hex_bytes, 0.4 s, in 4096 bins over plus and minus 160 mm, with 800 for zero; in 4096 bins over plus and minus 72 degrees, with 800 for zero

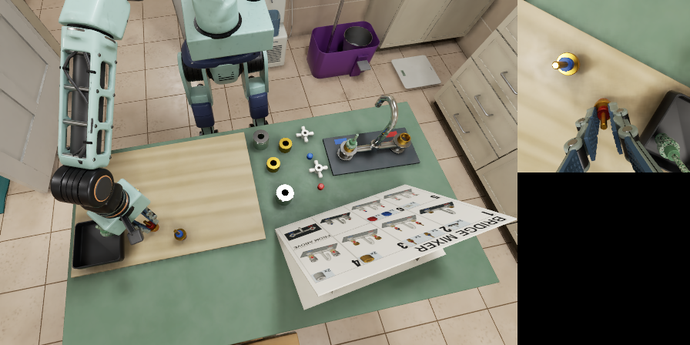R -286 695 154, 0 100 0, -60 0 -80, 17. Base. Camera 1639, 1 92 40, 100 -1 0

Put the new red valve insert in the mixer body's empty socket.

80B7F2764800800800EF8800800800
